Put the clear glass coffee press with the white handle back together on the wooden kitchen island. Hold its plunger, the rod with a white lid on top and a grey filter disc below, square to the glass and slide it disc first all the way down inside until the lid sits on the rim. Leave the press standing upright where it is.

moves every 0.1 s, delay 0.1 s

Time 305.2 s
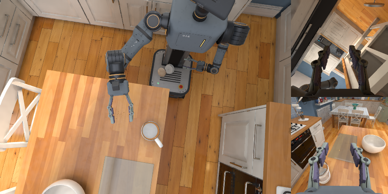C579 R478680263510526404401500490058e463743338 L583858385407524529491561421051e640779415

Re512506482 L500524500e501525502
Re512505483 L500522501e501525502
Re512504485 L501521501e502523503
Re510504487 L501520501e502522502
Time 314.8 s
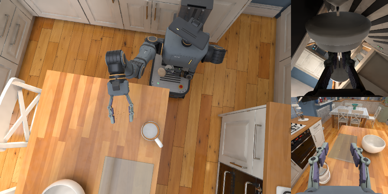C579 R478680263509526404400500490058e487743334 L553931394407524529491560421005e616847417

hold
hold
hold
L501500501
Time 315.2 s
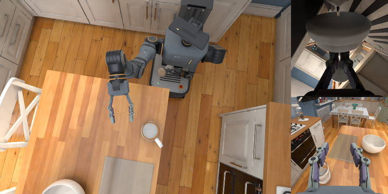C579 R478680263509526404400500490058e487743334 L553931394407524529491560421004e616847417

hold
hold
hold
hold
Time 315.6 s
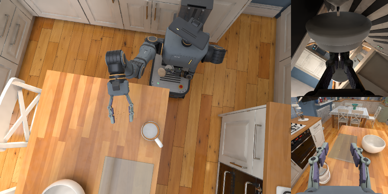C579 R478680263509526404400500490058e487743334 L553931394407524529491560421004e616847417

hold
L501499500
L501498499
L502496499
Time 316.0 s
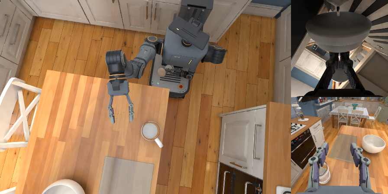C579 R478680263509526404400500490058e487743334 L553931394407524529491560421004e616847417

L502495497
L502494496
L503494495
L503493496
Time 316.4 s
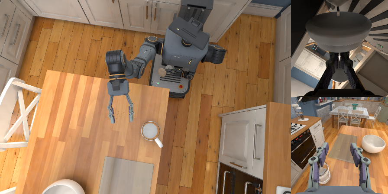C579 R478680263509526404400500490058e487743334 L554929393407524529491560421004e617846418

L504493496
L503492496500500501500
L503492496
L503493496
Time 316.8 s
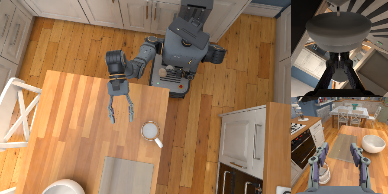C579 R478680263509526404400500490058e487743334 L555927392407524529491560421004e617846418

L503494497
L503494497
hold
L502497499
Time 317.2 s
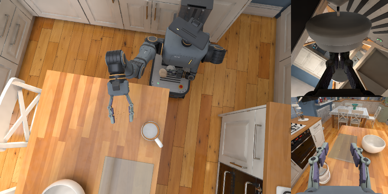C579 R478680263509526404400500490058e487743334 L556925391407523529491560421004e618845419

hold
hold
hold
hold
